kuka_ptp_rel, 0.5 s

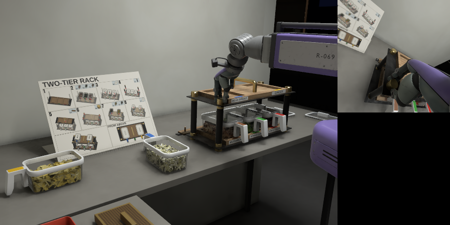R joints -26 91 16 -17 -57 29, 611 235 1000, 1 0 -100, 100 3 1, 14, tips 5 36 119, 28 62 123, 6 68 123, -8 28 66, -16 30 57. Torso joints 692. Base. Camera -477 664 1274, 94 -20 -27, -21 -98 0

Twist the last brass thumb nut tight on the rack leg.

PTP_REL {A1 0.54, A2 0.01, A3 3.0, A4 1.73, A5 0.69, A6 -3.39}
GRIP(1.6)
SET_thumb({thumb_x -16.1, thumb_y -22.1, thumb_z 11.6})
SET_index({index_x 5.6, index_y 16.4, index_z 5.5})
SET_middle({middle_x 1.3, middle_y 19.2, middle_z 9.0})
SET_ring({ring_x 0.2, ring_y 0.3, ring_z 0.8})
SET_little({little_x -0.4, little_y 0.3, little_z -1.0})
